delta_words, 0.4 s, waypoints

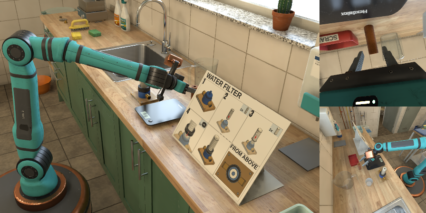R 139 682 1345, 69 50 53, -61 0 79, 54. Base. Camera 771, 0 50 87, 100 0 0

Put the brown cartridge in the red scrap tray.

R right 28 down 22 away 19 tipaway 0 close 1 B500500500
